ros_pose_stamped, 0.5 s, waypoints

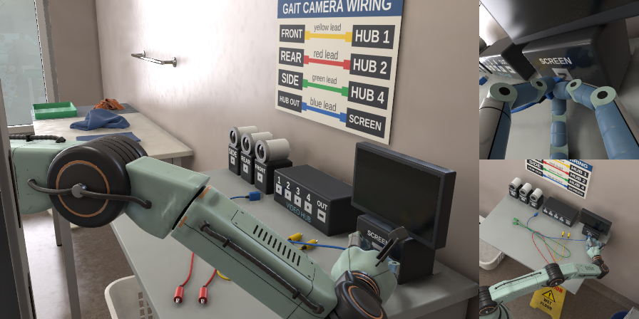R 691 -293 45, 77 62 -15, 22 -48 -85, 3, tips 0 -13 146, 1 1 142, -12 6 145. Base. Camera 166 -791 427, 45 84 -29, 88 -47 0
pose: {position: {x: 0.6910, y: -0.2935, z: 0.0454}, orientation: {x: -0.746, y: 0.133, z: -0.431, w: 0.490}}
gripper: {position: 0.0028}
thumb: {thumb_x: 0.0000, thumb_y: -0.0133, thumb_z: 0.1459}
index: {index_x: 0.0013, index_y: 0.0006, index_z: 0.1415}
middle: {middle_x: -0.0119, middle_y: 0.0065, middle_z: 0.1455}
base: {forward: 0.0000, left: 0.0000, turn_left: 0.000}

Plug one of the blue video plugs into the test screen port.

pose: {position: {x: 0.6930, y: -0.2927, z: 0.0446}, orientation: {x: -0.747, y: 0.122, z: -0.429, w: 0.494}}
gripper: {position: 0.0000}
thumb: {thumb_x: 0.0000, thumb_y: -0.0054, thumb_z: 0.1420}
index: {index_x: 0.0008, index_y: 0.0005, index_z: 0.1413}
middle: {middle_x: -0.0062, middle_y: -0.0032, middle_z: 0.1405}
base: {forward: 0.0000, left: -0.0002, turn_left: 0.000}
